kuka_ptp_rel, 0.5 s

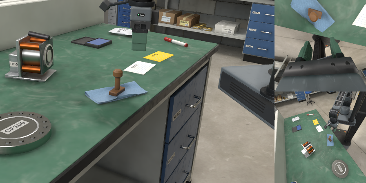R joints -83 33 84 0 63 12, 126 510 152, 0 -1 -100, 95 -33 0, 54. Torso joints 473. Camera -713 803 387, 87 -31 -40, -31 -95 7

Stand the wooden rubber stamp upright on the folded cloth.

END
